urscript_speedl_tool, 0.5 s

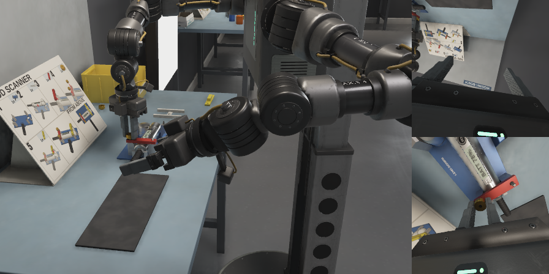R -240 569 1250, 0 100 0, 86 0 -51, 23. L -112 376 730, -79 46 41, -46 0 -89, 110. Base. Camera 647, 0 42 91, 100 1 0

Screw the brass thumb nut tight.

speedl(in_tool([0.000, 0.001, 0.000, 0.00, 0.00, 1.07]), a=5) # right
rq_move(255) # right
speedl(in_tool([0.000, 0.000, 0.000, 0.00, 0.00, 0.00]), a=5) # left
rq_move(0) # left
set_base([0.000, 0.000, 0.000])
